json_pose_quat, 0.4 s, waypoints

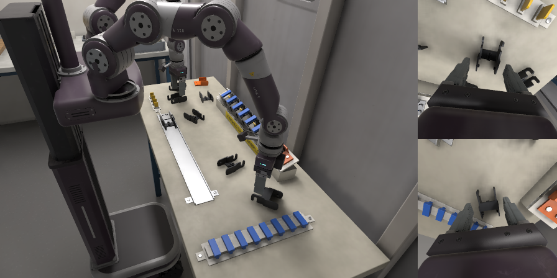R 425 -455 72, 0 0 -100, 74 67 0, 67. L 362 266 61, -1 0 -100, -19 98 0, 76. Base. Camera 50 -938 658, 30 75 -59, 93 -36 2
{"right": {"position": [0.425, -0.455, 0.072], "rotation": [0.002, -0.406, -0.914, 0.000], "gripper": 0.067}, "left": {"position": [0.362, 0.266, 0.061], "rotation": [0.003, 0.093, -0.996, 0.001], "gripper": 0.076}, "base": [0.000, 0.000, 0.000]}

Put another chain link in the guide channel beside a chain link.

{"right": {"position": [0.422, -0.455, 0.028], "rotation": [-0.001, -0.407, -0.913, -0.001]}, "left": {"rotation": [0.003, 0.093, -0.996, 0.002]}}
